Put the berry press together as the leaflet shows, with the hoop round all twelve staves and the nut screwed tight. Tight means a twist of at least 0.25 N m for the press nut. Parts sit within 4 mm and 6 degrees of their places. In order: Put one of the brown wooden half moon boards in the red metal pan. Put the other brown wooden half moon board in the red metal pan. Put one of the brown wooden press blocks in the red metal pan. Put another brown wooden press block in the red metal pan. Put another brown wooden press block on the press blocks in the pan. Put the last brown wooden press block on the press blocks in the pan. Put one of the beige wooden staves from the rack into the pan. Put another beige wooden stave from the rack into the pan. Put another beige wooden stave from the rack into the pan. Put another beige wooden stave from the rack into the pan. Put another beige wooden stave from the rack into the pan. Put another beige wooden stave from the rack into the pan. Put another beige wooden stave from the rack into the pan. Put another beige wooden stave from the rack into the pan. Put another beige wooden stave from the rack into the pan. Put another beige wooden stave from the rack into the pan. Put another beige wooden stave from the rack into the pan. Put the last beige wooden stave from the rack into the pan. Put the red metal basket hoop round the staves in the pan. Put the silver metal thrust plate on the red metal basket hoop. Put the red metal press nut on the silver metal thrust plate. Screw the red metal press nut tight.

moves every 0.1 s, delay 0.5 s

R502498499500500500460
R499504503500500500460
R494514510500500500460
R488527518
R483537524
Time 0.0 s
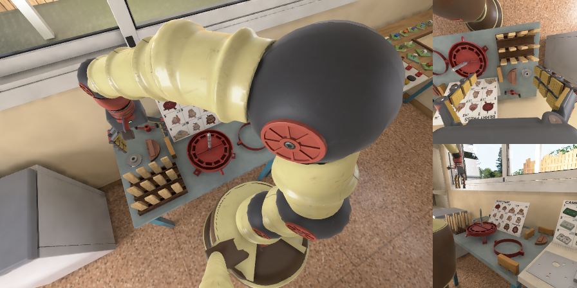C561 R436634325500600499406500465132e520527275

R481543527501500501460
R480544528501499501460
R481543527501499501460
R480542526501500501460
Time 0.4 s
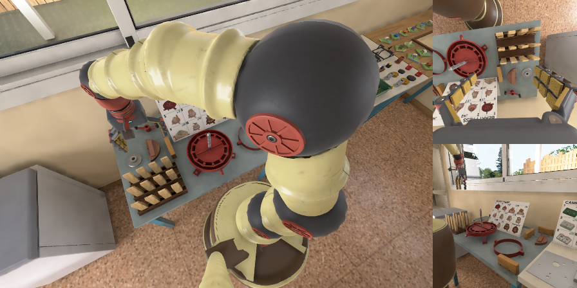C561 R433640329501600499406500465127e514529280

R480542526501500501460
R481543527501499501463
R482543527
R482542527
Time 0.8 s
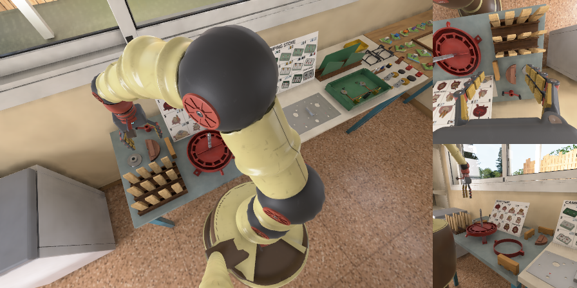C561 R425659340501600498406501465092e500536291

R481542526
R481543527
R481543526
R481540526
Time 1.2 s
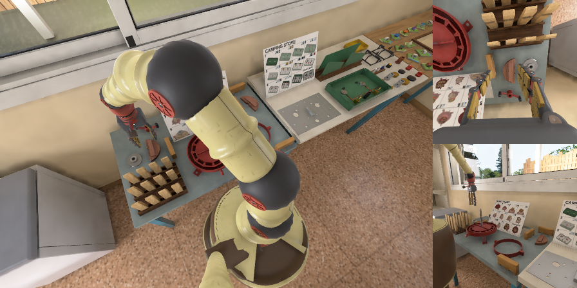C561 R417677351501600498407501464055e486548302

R483535523
R486529519501499502500
R490521514
R494514510
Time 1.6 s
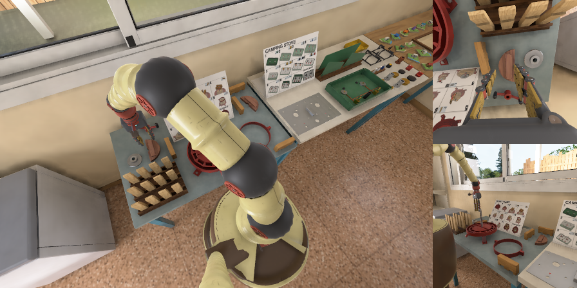C561 R409696363501600498407501464046e475563313

R497507506
R499502503
hold
hold
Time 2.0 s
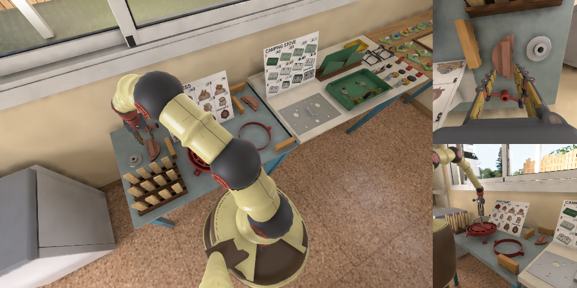C561 R403709370501600498407500464046e468575320

hold
hold
R502498499
R502497498
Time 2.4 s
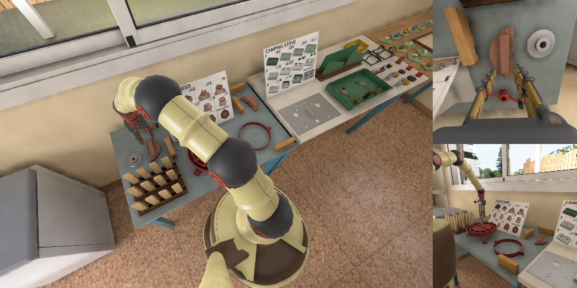C561 R401712373500600499407500464046e467578322

R502496499
hold
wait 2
R501507499
R501517500500501500500
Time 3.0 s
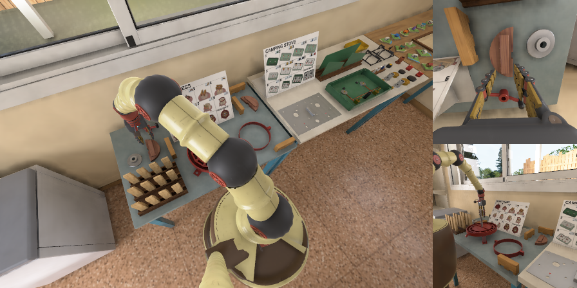C561 R401711372500600499407500463046e467577321

R502523499
R501520500500501500460
R501515499501500500460
R501509499501500501460
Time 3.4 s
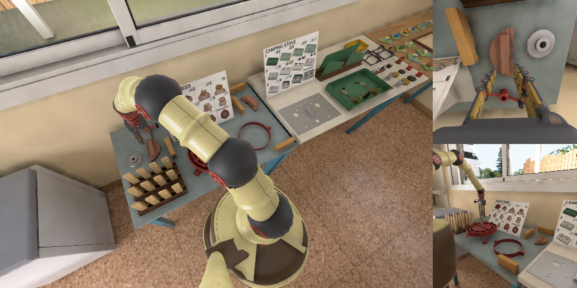C561 R401712373500600499407499464046e467578322

R501503499
hold
R502498500500500500460
hold
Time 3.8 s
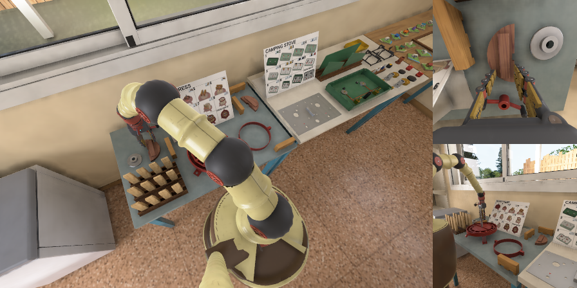C561 R402721372501600499406500465046e465584323

hold
R501498499
hold
hold
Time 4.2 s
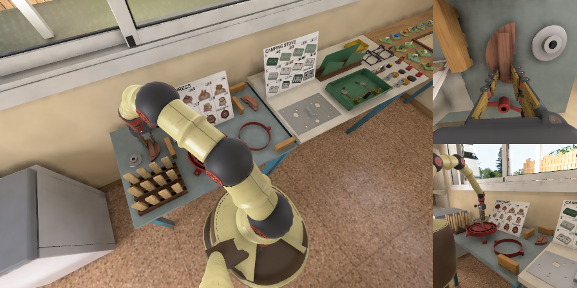C561 R401723372500600500406500465026e464584324

R501485499
R501469499
R502451499
R506444497499502500500
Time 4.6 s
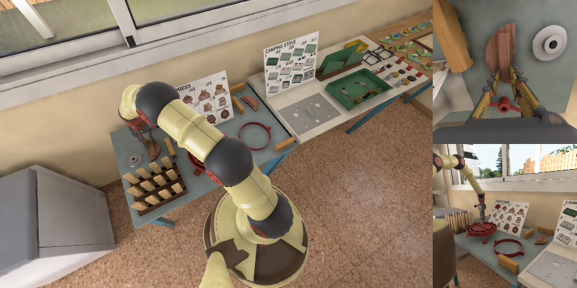C561 R401723372500600500406500465026e464584324

R512442496499505500500
R522446494499509499500
R534453491500514499500
R544459490500517499500
R551468487499520499500
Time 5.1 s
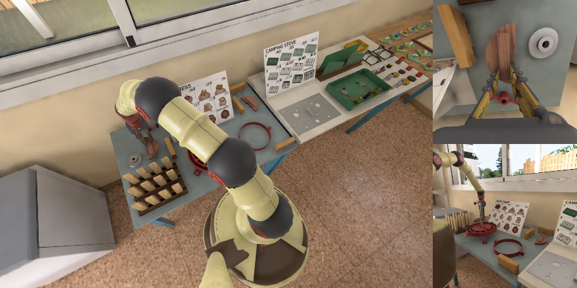C561 R402710372499600500406499465025e469574320

R553473486499522499500
R553477486499522499500
R552476487499522499500
R553476487499522499500
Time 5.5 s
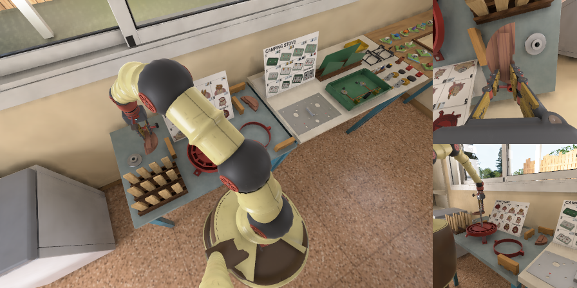C561 R412689369499600500402499479025e481557313

R555476487499522499500
R556476487499522499500
R556476487499522499500
R556477487499522499500
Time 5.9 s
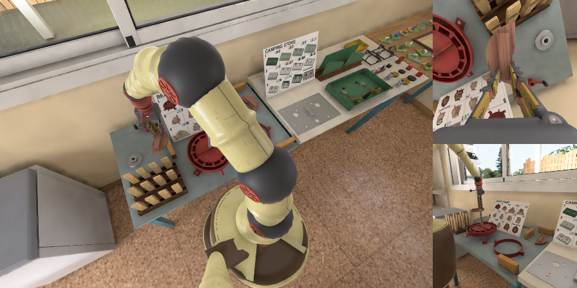C561 R432679365499600500400499509025e496545305

R555479486499523499500
R555481485499523499500
R556484485500523499500
R557487486500523499500
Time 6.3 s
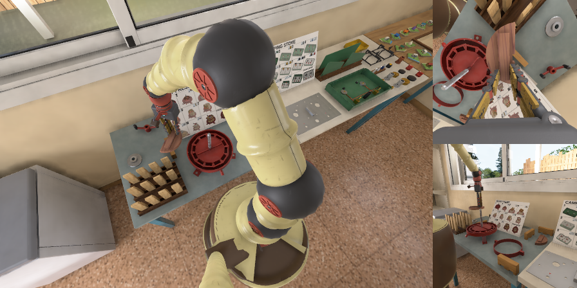C561 R453669360498600500408498540025e512535295

R556494487499523498500
R551509489499521498500
R542527491499517499500
R528543495500511499500
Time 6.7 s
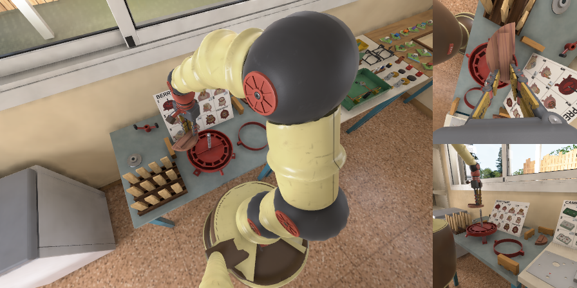C561 R475662354498600500426498567025e526530283

R516551498500506499500
R508554498500503499500
R505553498
R502546501501501500500
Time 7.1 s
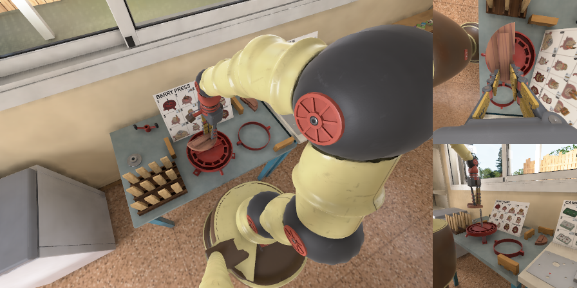C561 R496663350498600500449499586025e532529277

R500537506
R498525510
R498514509
R498505506
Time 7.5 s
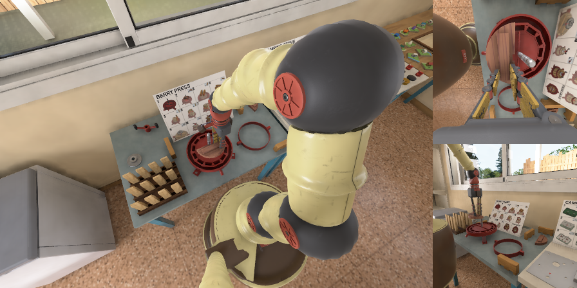C561 R502684349499600499457500590025e527534291

hold
hold
hold
R500501501501501497500
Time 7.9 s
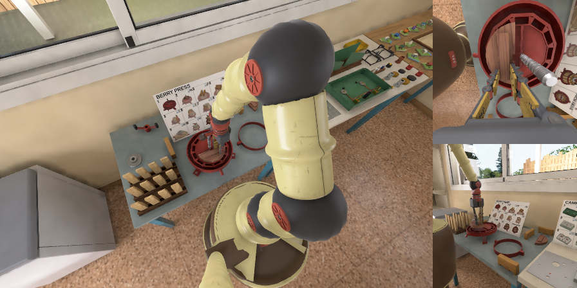C561 R501698352500600500457500590025e522540302

R499504504502501495500
R498505504502500496500
R498504502
R499502501
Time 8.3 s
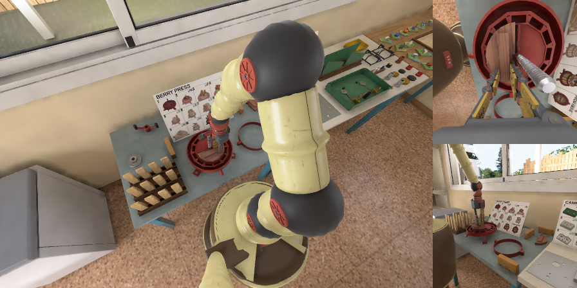C561 R501699353499600500457500590025e522541303

R498501501
R497500500
R497500499
R498501498500500500500
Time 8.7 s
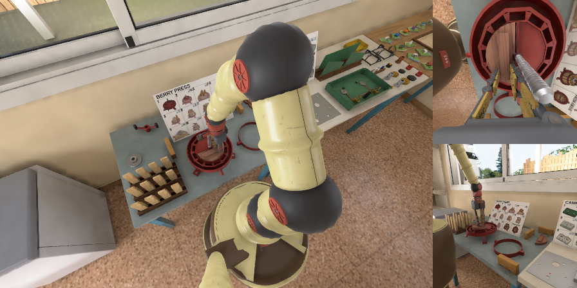C561 R500701354503600502458499591025e520542304

R499501498499500501500
R500502499499500502500
R502502500499500502500
Re501501509
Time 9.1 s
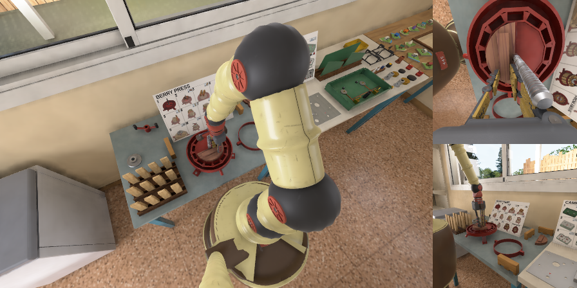C561 R499702355502600502458499591025e518543306

R502500499
hold
R502499499500500501500
R502499499
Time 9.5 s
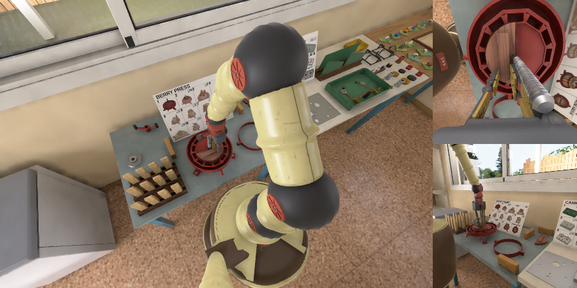C561 R499703355501600501458500591026e519544307

hold
R501499499500500500515
R501499499500500500509
hold
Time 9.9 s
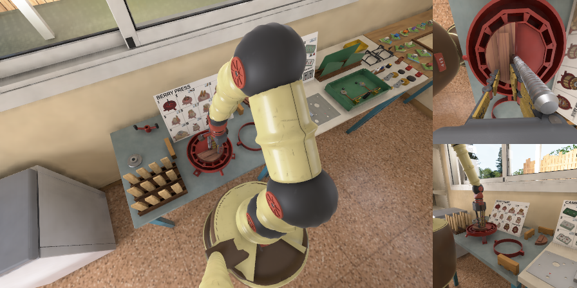C561 R500705355500600500458500591025e520544308

hold
hold
R501499500
hold
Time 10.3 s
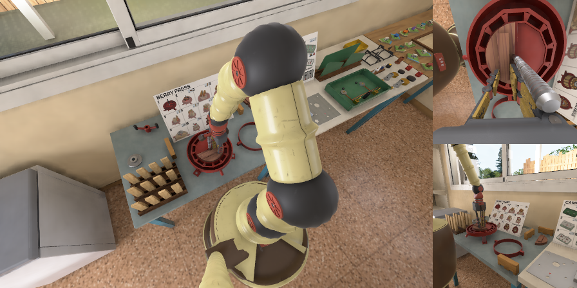C561 R500705355500600500458500591025e520544308

hold
hold
R501485499
R501471499
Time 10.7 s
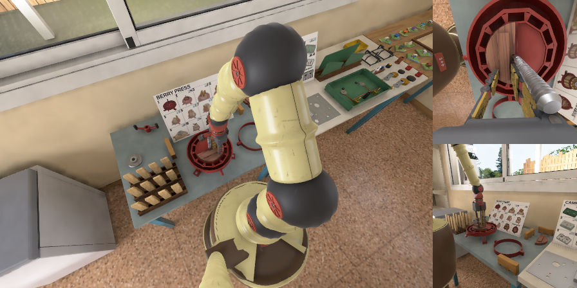C561 R500705355499600500458500591035e520544309

R501456501
R501448501
R501443502
R501443501
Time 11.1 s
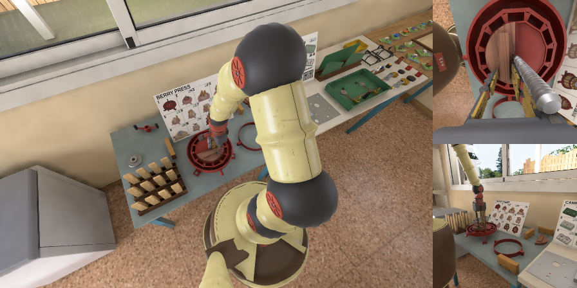C561 R500703355499600500458500591035e520543307

R503443501499501500500
R506445504499503500511
R514458518499508500500
R522475533499513500500
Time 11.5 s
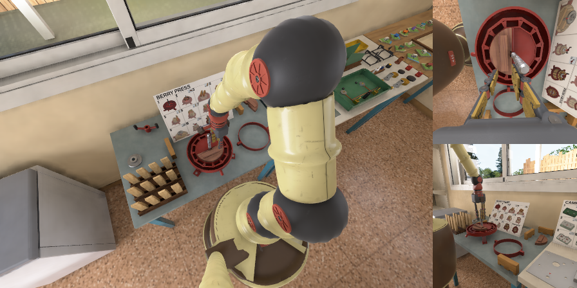C561 R500684356499600501458499591035e526534293

R527499542499516499500
R529517543499517499500
R529526541500518499500
R529526540501518500500
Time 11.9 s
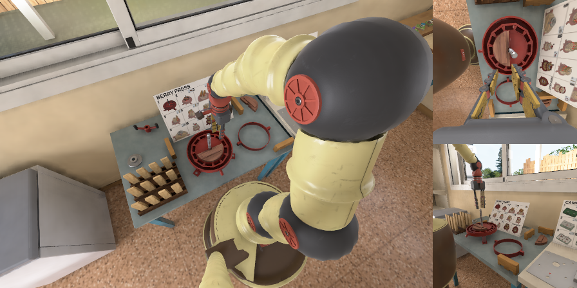C561 R502662359499600501463499593035e531529281

R529524540501517499500
R529523540501517499500
R528524541501518499500
R528525541501518500500
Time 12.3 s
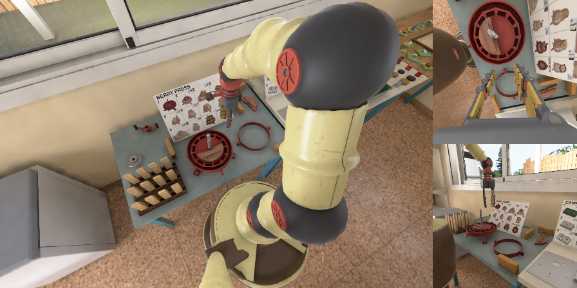C561 R513667376499600499486501599046e531533295

R529525541502517499500
R529525540502517499500
R528525539502517499500
R528525539501518500500
